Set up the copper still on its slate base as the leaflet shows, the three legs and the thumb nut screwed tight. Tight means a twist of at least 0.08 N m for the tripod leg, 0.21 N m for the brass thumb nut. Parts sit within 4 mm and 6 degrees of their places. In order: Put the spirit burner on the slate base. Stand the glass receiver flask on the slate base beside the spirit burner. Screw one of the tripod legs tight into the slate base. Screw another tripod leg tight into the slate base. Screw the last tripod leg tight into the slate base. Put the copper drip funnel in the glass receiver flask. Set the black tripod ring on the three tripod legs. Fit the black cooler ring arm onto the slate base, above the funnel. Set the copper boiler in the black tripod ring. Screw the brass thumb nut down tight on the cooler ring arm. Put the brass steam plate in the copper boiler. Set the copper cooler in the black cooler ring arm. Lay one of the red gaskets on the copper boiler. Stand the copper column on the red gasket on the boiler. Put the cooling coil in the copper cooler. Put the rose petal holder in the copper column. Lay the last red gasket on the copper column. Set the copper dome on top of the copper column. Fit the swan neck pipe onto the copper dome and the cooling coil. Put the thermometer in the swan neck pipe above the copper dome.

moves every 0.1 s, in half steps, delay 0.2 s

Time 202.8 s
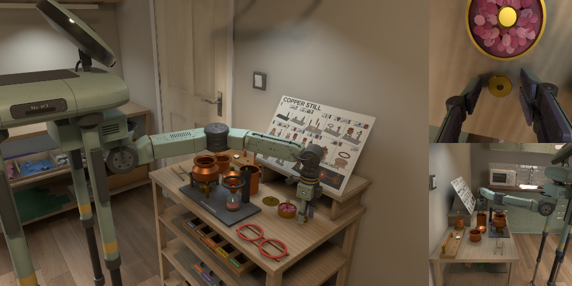C523 R586677491500600500560500580049e505613530

R500500500500500500470
hold
hold
hold
hold
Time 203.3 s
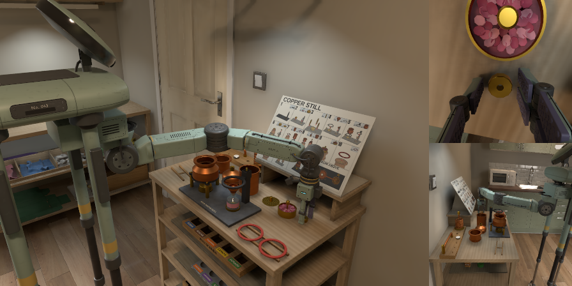C523 R586677491500600500560500580031e505613530

hold
hold
hold
hold
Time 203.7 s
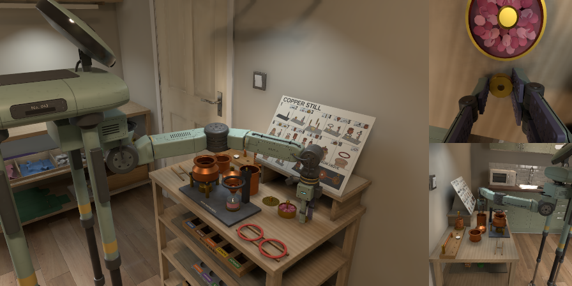C523 R586677491500600500560500580028e505613530

hold
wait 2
R500488500
R498472501
R493444505
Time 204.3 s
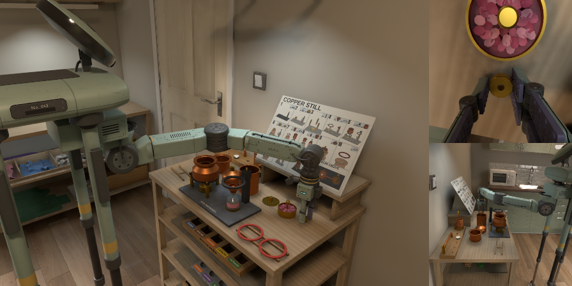C523 R586676491500600500560500580028e505613530

R486428507e489458517
R478430510500496500500e487454522
R475446513500490500500
R470456517501476502500
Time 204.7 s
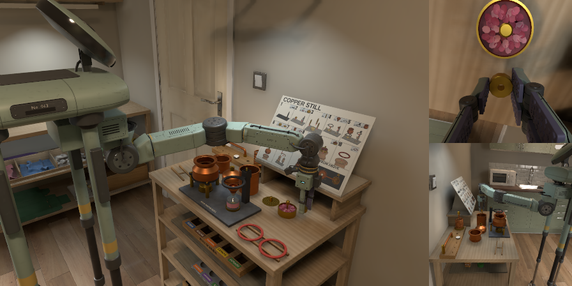C523 R583662493501600500558500582028e503606533

R463456520499460503500
R450452525498452501500
R437452532500450500500e457462563
R432452536501450502500e452458560
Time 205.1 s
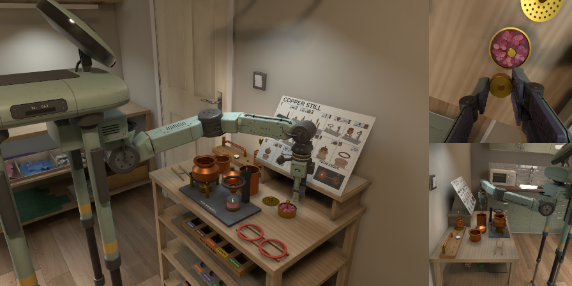C523 R576654497501600500537500593028e497600542

R428450537499448503500e449460557
R428450537499448503500e445462554
R428450537499450503500e444462551
R430452535499450503500e442460545
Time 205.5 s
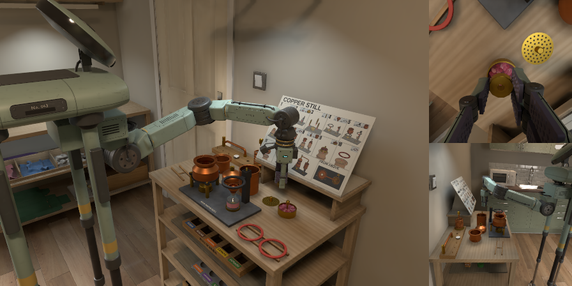C523 R559643505501600500496500600028e486591555

R430452536501450502500
R434454535501450502500
R439458531499450503500e450492538
R450470525499452503500e461502532
